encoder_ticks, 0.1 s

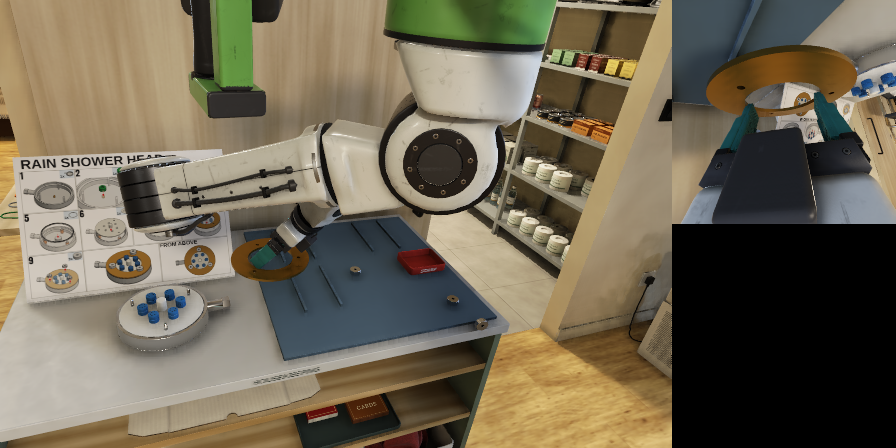R joints -52 72 106 117 -29 -98 72, 781 34 950, 49 41 -77, -64 77 0, 81. Torso joints 533. Base. Camera -5 287 1463, 78 -41 -47, -43 -90 7
1462,2862,3256,3382,1721,930,2862,81,533,0,0,2048

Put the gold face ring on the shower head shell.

1414,2853,3257,3393,1719,880,2809,94,534,0,0,2048
